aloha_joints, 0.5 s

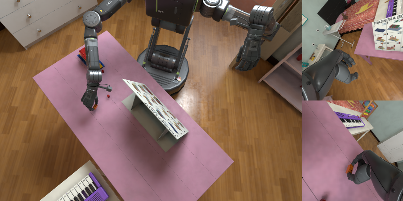R joints 88 28 -101 54 64 -45 49, 713 -250 40, 0 0 -100, 99 -13 0, 14, tips 15 27 124, 16 68 125, 6 44 68, -10 40 61, -21 39 55. L joints 94 79 -38 112 81 -109 39, 391 429 407, 0 -1 -100, -97 -25 0, 26, tips 15 -26 124, 21 -67 126, 4 -67 125, -12 -68 122, -28 -70 109. Torso joints 217. Base. Camera 1014 186 1223, -35 -9 -93, -32 95 3
[1.634, 1.382, -0.656, 1.952, 1.412, -1.906, 0.676, 0.27, 0.015, -0.026, 0.124, 0.021, -0.067, 0.126, 0.004, -0.067, 0.125, -0.012, -0.068, 0.122, -0.028, -0.070, 0.109, 1.531, 0.493, -1.756, 0.941, 1.119, -0.783, 0.849, 0.14, 0.015, 0.027, 0.124, 0.016, 0.068, 0.125, 0.006, 0.044, 0.068, -0.010, 0.040, 0.061, -0.021, 0.039, 0.055, 0.217, 0.000, 0.000, 0.000]

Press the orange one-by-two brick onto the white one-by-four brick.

[1.632, 1.383, -0.657, 1.952, 1.412, -1.904, 0.676, 0.27, 0.015, -0.026, 0.124, 0.021, -0.067, 0.126, 0.004, -0.067, 0.125, -0.012, -0.069, 0.122, -0.028, -0.070, 0.109, 1.574, 0.508, -1.769, 0.972, 1.146, -0.812, 0.845, 0.00, 0.017, 0.046, 0.118, 0.018, 0.049, 0.119, 0.006, 0.044, 0.064, -0.011, 0.042, 0.057, -0.021, 0.041, 0.052, 0.218, 0.000, 0.000, 0.000]
